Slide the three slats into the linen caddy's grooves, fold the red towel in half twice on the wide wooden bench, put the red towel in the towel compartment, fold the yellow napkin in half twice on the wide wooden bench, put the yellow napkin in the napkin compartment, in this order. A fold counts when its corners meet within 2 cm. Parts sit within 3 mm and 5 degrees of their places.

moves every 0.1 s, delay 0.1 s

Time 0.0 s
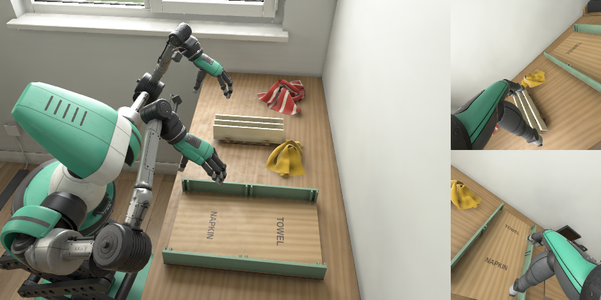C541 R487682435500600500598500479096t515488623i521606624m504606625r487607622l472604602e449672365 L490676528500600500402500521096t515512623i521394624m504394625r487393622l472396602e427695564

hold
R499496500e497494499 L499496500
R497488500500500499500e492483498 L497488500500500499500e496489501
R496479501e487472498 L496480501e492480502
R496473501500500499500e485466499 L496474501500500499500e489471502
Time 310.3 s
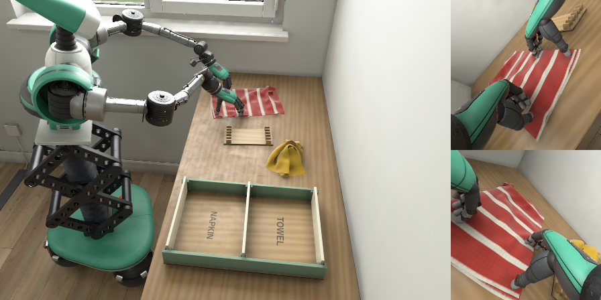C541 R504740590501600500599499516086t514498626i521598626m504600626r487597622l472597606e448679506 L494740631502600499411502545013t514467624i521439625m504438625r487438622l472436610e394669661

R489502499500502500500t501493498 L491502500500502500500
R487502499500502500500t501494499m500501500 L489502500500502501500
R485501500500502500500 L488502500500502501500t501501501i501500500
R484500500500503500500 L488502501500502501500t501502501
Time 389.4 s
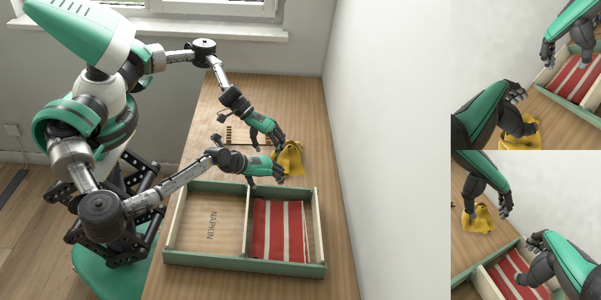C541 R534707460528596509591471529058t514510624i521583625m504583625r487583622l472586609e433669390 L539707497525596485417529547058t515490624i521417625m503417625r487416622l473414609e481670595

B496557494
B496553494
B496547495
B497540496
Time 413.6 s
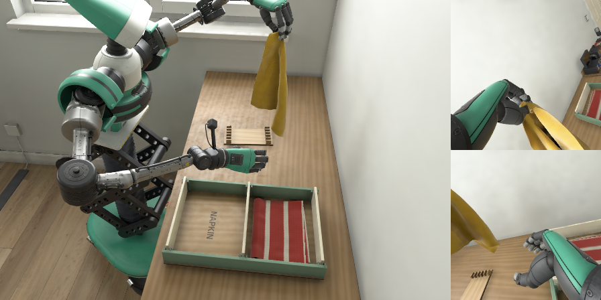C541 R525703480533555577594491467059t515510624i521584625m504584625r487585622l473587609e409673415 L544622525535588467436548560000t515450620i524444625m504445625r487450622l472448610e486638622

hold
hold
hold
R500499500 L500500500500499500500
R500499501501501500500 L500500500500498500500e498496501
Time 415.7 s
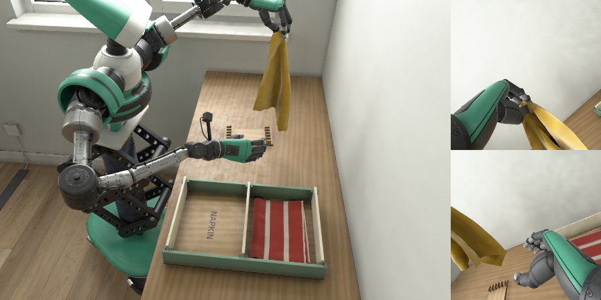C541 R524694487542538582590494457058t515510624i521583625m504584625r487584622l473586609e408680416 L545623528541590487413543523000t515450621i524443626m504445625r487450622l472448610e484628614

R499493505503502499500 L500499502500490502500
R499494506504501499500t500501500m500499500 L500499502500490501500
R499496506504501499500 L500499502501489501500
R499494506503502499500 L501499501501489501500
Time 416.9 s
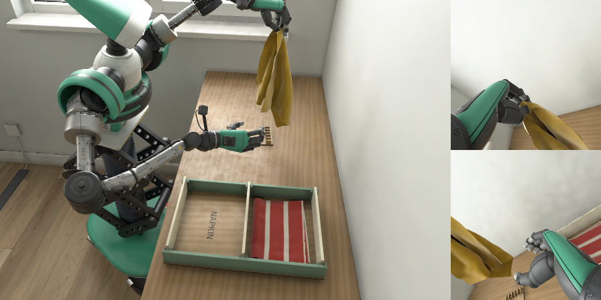C541 R523687494550523584586498449057t515511624i521583625m504583625r487584622l473586609e409688418 L545622531536593506409537481000t515450620i523443626m504446625r487450622l472448610e483621598

R499495505504501499500 L500499502501492501500
R499495505503501499500 L499499501500493501500
R499496505503502499500 L500500501500494501500
R499495504503502499500l500499500 L500500501500496501500
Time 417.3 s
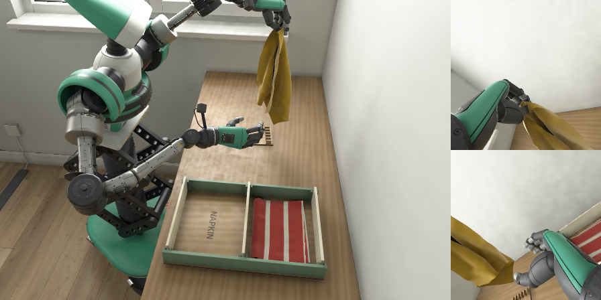C541 R523684496552518584585499447057t515511624i521583625m504583625r487583622l473586609e410691420 L545622532534594510411535471000t515450620i523443626m504446625r487450622l472448610e483620594

R499497504 L500499501500497500500
R500498502501500500500
R500499501
hold
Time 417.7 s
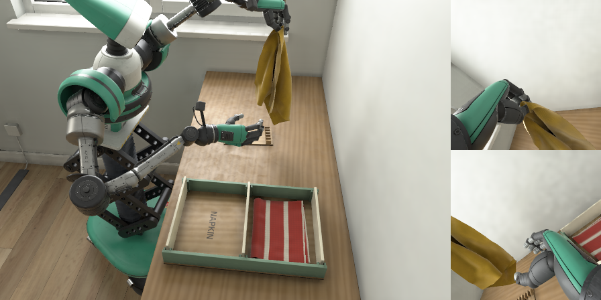C541 R523683497553515583584500446057t515511624i521583625m504583625r487583622l473585609e410693421 L545622532533594512412535468000t515450620i523443626m504446625r487450622l472448610e482620593

L500500500
hold
hold
hold
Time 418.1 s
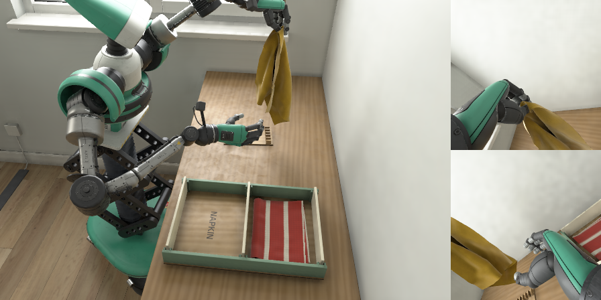C541 R523683498553515583584500446057t515511624i521583625m504583625r487583622l473585609e410693421 L545622532533594512412535468000t515450620i523443626m504446625r487450622l472448610e482620593

R501499501
R502499502t500501500r500499500l500499500
R504500504501500499500t500505500i500497500m500499500
R506500506t500502500i500498500m500498500r500498500l500498500
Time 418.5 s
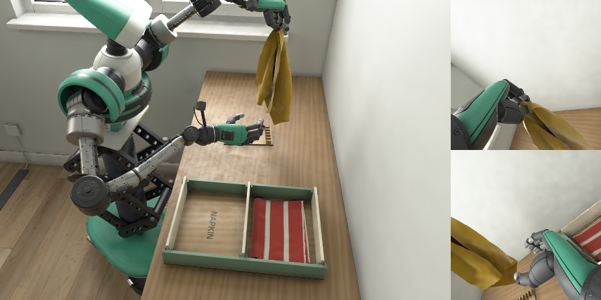C541 R524683498553515583584500446056t515511624i521582625m504583625r487583622l473584609e412694421 L545622532533594512412535468000t515450620i523443626m504446625r487450622l472448610e482620593

R509500508501499499500t500504500i500498500m500499500l500499500
R511500510t501509499i500495500m500497500r500497500l500498500
R511500511501499500500t500501500i500499500m500499500l500499500
R511499511501499499500t500505500i500496500m500498500r500498500l500498500
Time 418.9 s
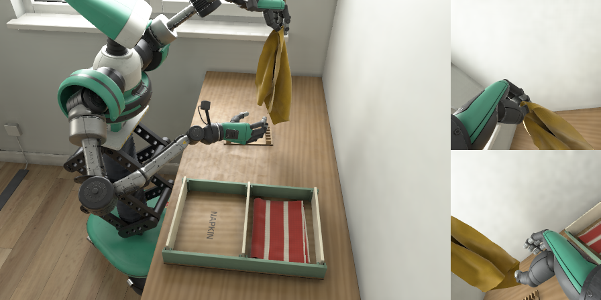C541 R528683502552513584585500447046t515518624i521578625m504581625r487580622l473582609e417697425 L545622532533594512412535468000t515450620i523443626m504446625r487450622l472448610e482620593

R511499511501499499500t499497500i500500501m500498500
R510500511t500499500i500499500m500497500r500498500e514505508
R510500512501500500500l500499500 Le497497500
R510500513l500499500
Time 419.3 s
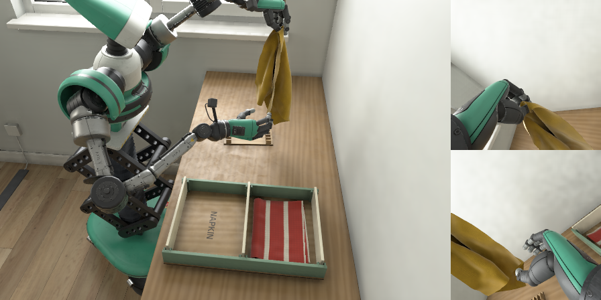C541 R533683508551511585586500449045t515517624i521577625m504578625r487578622l473580609e423700429 L545622532533594511412535468000t515450620i523443626m504446625r487450622l472448610e482619593

R509499513501500499500
R509499513l500499500
R508500513t500505500i500498500m500499500e512502510
R508500513t500500501i500501500m501500500
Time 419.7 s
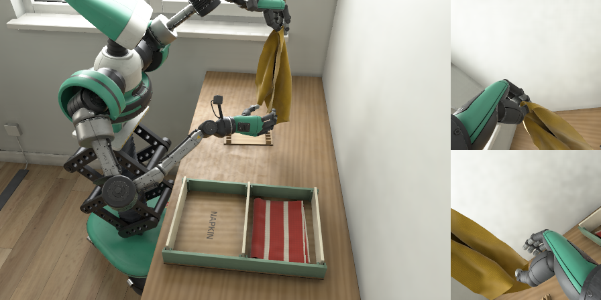C541 R537683513551510585586500449045t515517624i521577625m504577625r487578622l473579609e429703433 L545622532533594512412535468000t515450620i523443626m504446625r487450622l472448610e482619593

R507500511i500500501m500499500
R505502509t500498500r500499500
R503500506i500499500
R501499503
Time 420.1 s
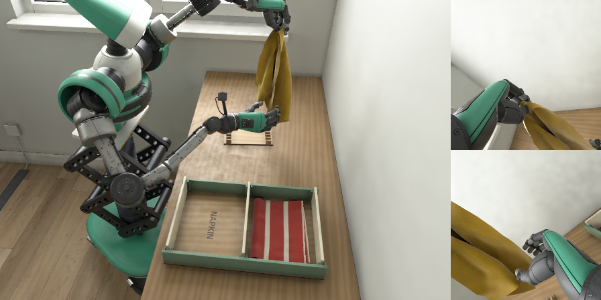C541 R539683517551510585586500449044t515517625i521577626m504576625r487577622l473579609e432704437 L545622532533594512412535468000t515450620i523443626m504446625r487450622l472448610e482619593

R500499501
hold
hold
Rt500503500i500497500m500497500r500496500l500497500
Rt500504500i500498500m500499500l500496500
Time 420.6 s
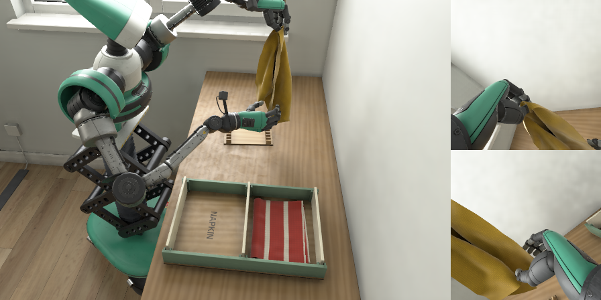C541 R539683518551510585586500449041t515518624i521575625m504575625r487575622l472578609e432704437 L545622532533594512412535468000t515450620i523443626m504446625r487450622l472448610e482619593

Rt501514498i500493499m500497499
Rt500502500i500499500m500499500
Rt500509498i500494499m500496499r500496500l500496500
Rt499498501i500500501m500499501r500497500l500497500
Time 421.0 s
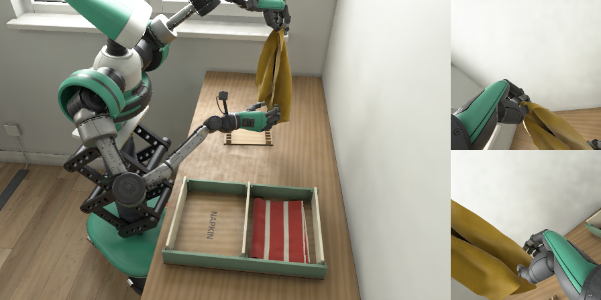C541 R539683518551510585586500449029t515527623i521570625m504572624r487571622l472574609e432704437 L545622532533594512412535468000t515450620i523443626m504446625r487450622l472448610e482619593

Ri500498501m500496501l500497500
Rt501508499i500496500m500498500
Rt500500501i500498500m500498500r500497500l500498500
Rt500500501i500498500m500498500r500496500l500496500
Rt500506499i500494499m500496500
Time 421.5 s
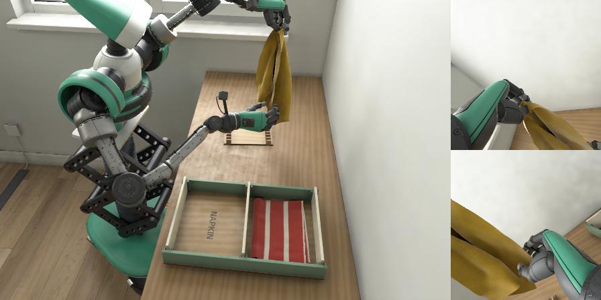C541 R539683518551510585586500449026t515528625i521568625m504569625r487568622l472570609e432704437 L545622532533594512412535468000t515450620i523443626m504446625r487450622l472448610e482619593

Rt500501500i500498500m500498500l500498500
Rt500505499i500498500r500496500l500496500
Rt501513496i500494498m500497499l500496500
Rt500501500i500497500m500495500
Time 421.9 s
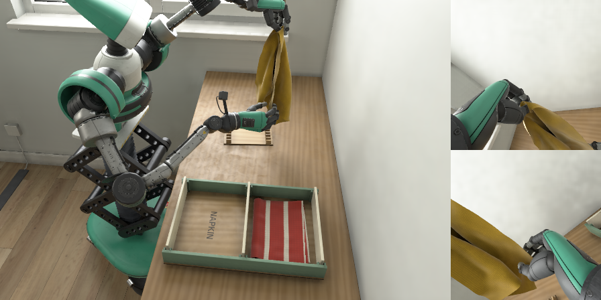C541 R539683518551510585586500449016t516534623i521563625m504567625r487564622l472566609e432704437 L545622532533594512412535468000t515450620i523443626m504446625r487450622l472448610e482619593

hold
Rt499496501m500501500r500497500l500497500
Rt501512496i500494498m500498499r500496500l500496500
Rt500501500i500498500m500499500r500497500l500497500
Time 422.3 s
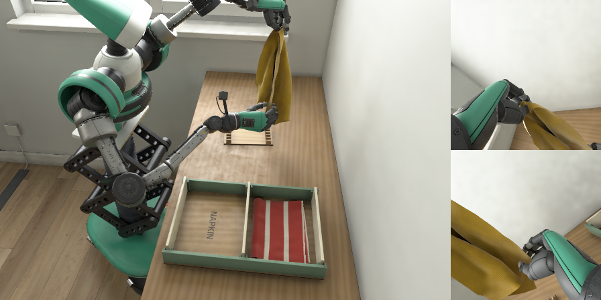C541 R539683518551510585586500449013t515534623i521561625m504564625r487561622l472563609e432704437 L545622532533594512412535468000t515450620i523443626m504446625r487450622l472448610e482619593

Rt501511497i499493498m500495499r500498500
Rt499495503i500500501m500498501
Rt500497501i500501500m500500501r500498500l500498500
Rt501508497i500495498m500497499r500496500l500496500
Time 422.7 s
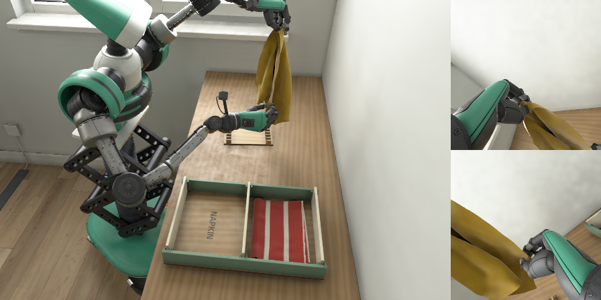C541 R539683518551510585586500449003t515540623i521557624m504560625r487559622l472561609e432704437 L545622532533594512412535468000t515450620i523443626m504446625r487450622l472448610e482619593

Rt500497501i500501501m500498500r500500499l501500500
Rt500502500i500500501r500498500l501498500
Rt501507498i500496499m500498500
Rt502520492i499489496m500495498r500497500l500496500
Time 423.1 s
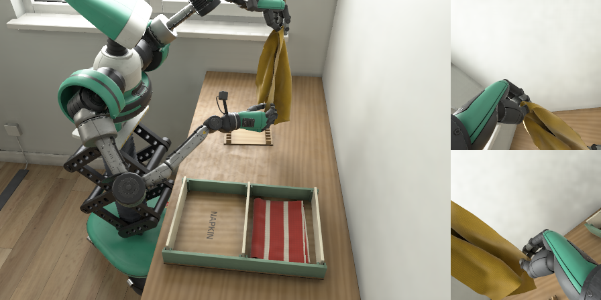C541 R539683518551510585586500449001t516541623i521556625m504558625r487556622l473558609e432704437 L545622532533594512412535468000t515450620i523443626m504446625r487450622l472448610e482619593

Rt504529485i499484493m501491496r500497500
Rt499493502i500503501m500497501r500495500l500496500
Rm500500501r500495500l500495500
Rt501509497i500494498m500498499r500499500l500499500
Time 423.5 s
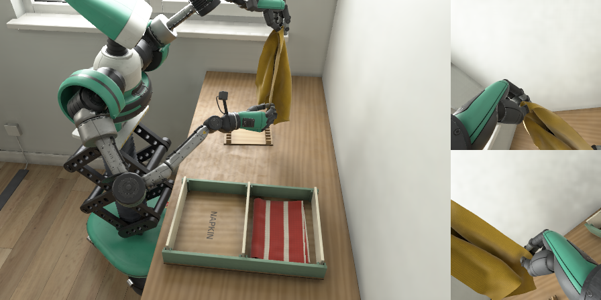C541 R539683518551510585586500449001t515540623i521557625m504555625r487551622l472554609e432704437 L545622532533594512412535468000t515450620i523443626m504446625r487450622l472448610e482619593

Rt503527488i499484494m500494497
Rt506537478i499479490m500491495
Rt505534480
Ri499479490m501492496r500499500l500499500
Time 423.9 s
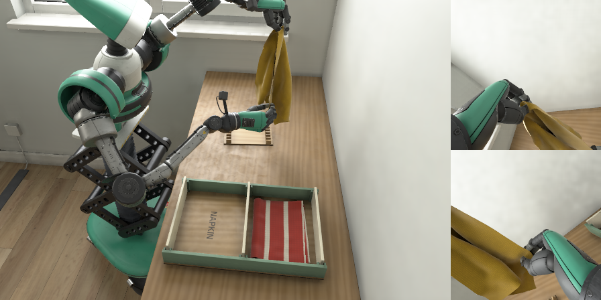C541 R539683517551510585586500449000t515546622i521556625m503553623r487552622l472554609e432704437 L545622532533594512412535468000t515450620i523443626m504446625r487450622l472448610e482619593

hold
hold
hold
hold
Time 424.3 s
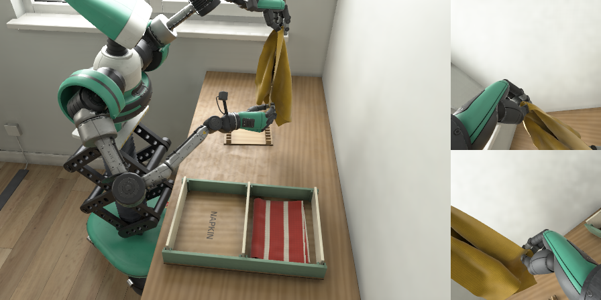C541 R539683518551510585586500449000t517549621i524557625m504554624r487551622l472553609e432704437 L545622532533594512412535468000t515450620i523443626m504446625r487450622l472448610e482619593

hold
hold
hold
hold
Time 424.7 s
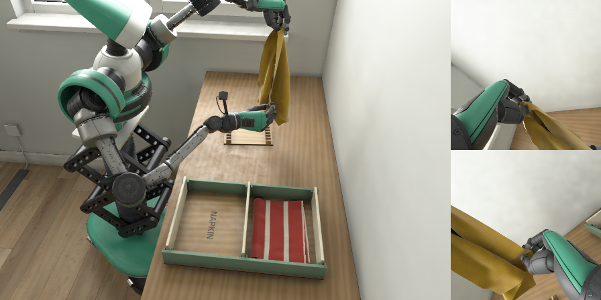C541 R539683518551510585586500449000t517549621i524557625m504554624r487551622l472553609e432704437 L545622532533594512412535468000t515450620i523443626m504446625r487450622l472448610e482619593

hold
hold
hold
hold
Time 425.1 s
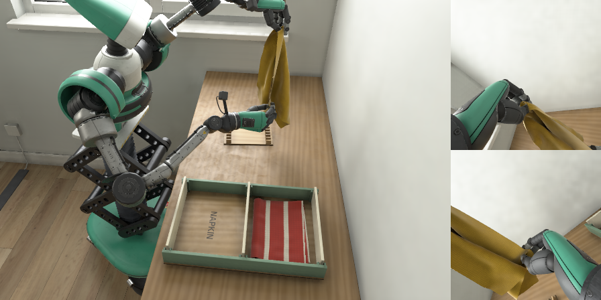C541 R539683518551510585586500449000t517549621i524557625m504554624r487551622l472553609e432704437 L545622532533594512412535468000t515450620i523443626m504446625r487450622l472448610e482619593

hold
hold
hold
hold
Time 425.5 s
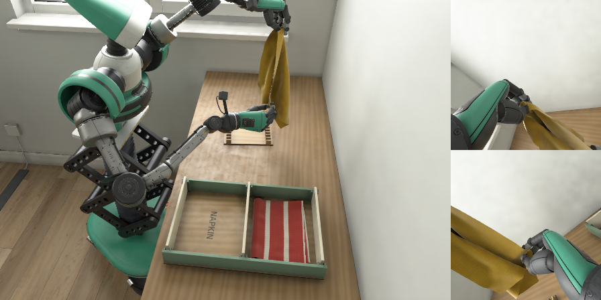C541 R539683518551510585586500449000t517549621i524557625m504554624r487551622l472553609e432704437 L545622532533594512412535468000t515450620i523443626m504446625r487450622l472448610e482619593

hold
hold
hold
hold
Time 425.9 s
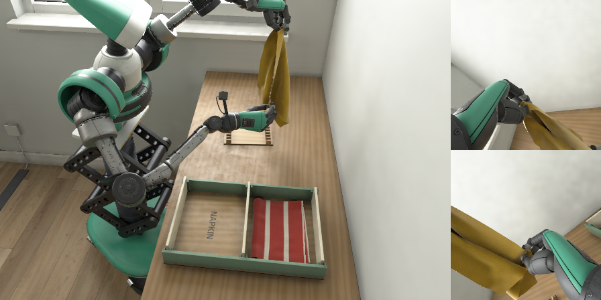C541 R539683518551510585586500449000t517549621i524557625m504554624r487551622l472553609e432704437 L545622532533594512412535468000t515450620i523443626m504446625r487450622l472448610e482619593

hold
hold
hold
hold
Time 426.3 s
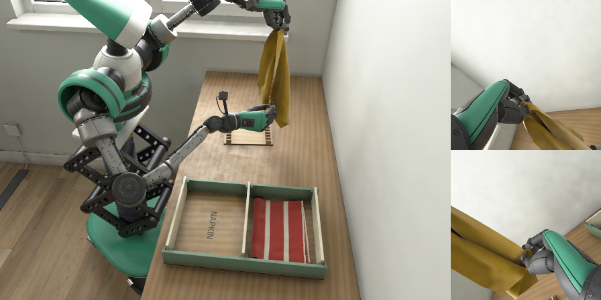C541 R539683518551510585586500449000t517549621i524557625m504554624r487551622l472553609e432704437 L545622532533594512412535468000t515450620i523443626m504446625r487450622l472448610e482619593

hold
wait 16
R500499499499500500500 L500499501
R499498498498500500500 L500499503500501500500
R499496496495499500500 L500499505500502500500
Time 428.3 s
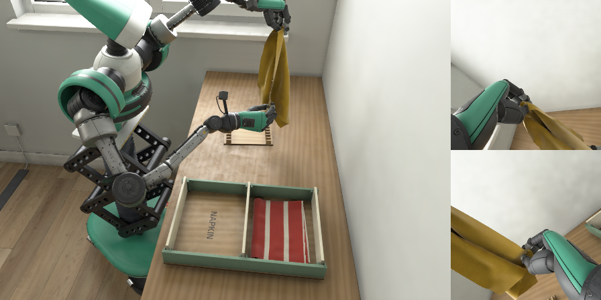C541 R539683517551512585586499449000t517549621i524557625m504554624r487551622l472553609e432703436 L545622533533594511412535469000t515450620i523443626m504446625r487450622l472448610e482619594

R499493495493498501500 L500498507500503500500
R499491492490498501500 L500498510500504500500
R498490490488498501500 L499499512500504501500
R498489489488498501500 L499500512500505501500
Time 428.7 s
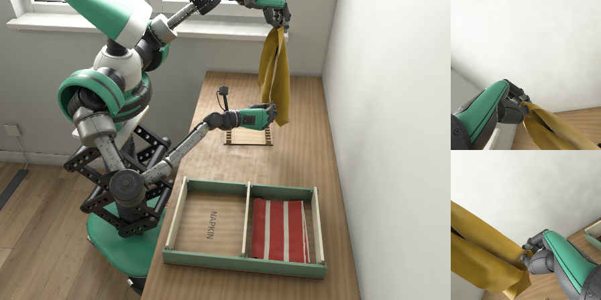C541 R539680514549523584587493452000t517549621i524557625m504554624r487551622l472553609e433694431 L545622536533594510410534473000t515450620i523443626m504446625r487450622l472448610e482620600

R499487489488498501500 L500500512500505500500
R499487490487498502500 L501500512500505500500
R499488491487498502500 L500501512500505501500
R499488491487498501500 L500502511500505501500
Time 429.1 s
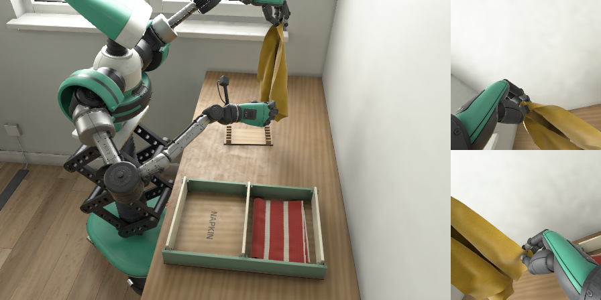C541 R538675509545541579589485457000t517549621i524557625m504554624r487551622l472553609e434683426 L545622542533594507408534481000t515450620i523443626m504446625r487450622l472448610e482622607

R499487491487498501500 L501502511500505501500
R498487492487497501500e502476495 L500503510500505501500
R499486493488497501500 L499504509500505500500
R500486493488498502500 L500504510500505500500
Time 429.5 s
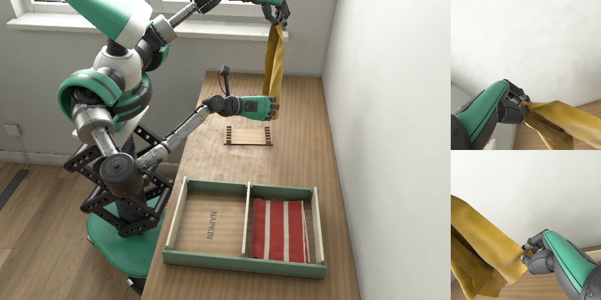C541 R538670505542556571591479463000t517549621i524557625m504554624r487551622l472553609e435674424 L545624546533594504406533489000t515450620i523443626m504445625r487450622l472448610e482624613

R499486494487498502500 L500505510500505501500e497504516
R499486494487498501500 L500506509500505501500
R499487494487498501500 L499506509500505500500
R499487494487498501500 L499507508500505500500
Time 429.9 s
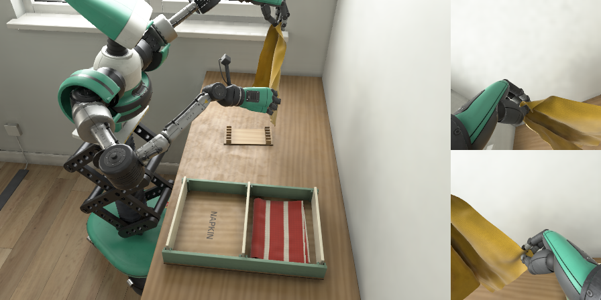C541 R538666502539568562592475470000t517549621i524557625m504554624r487551622l472553609e437667424 L545626549533594502406533495000t515450620i523443626m504445625r487450622l472448610e481627620

R499486495488498501500 L500507508500505501500
R499486496488498501500 L500508508500505501500
R499486497487498501500 L500509507500505500500
R500486496487498501500 L499509507500505500500
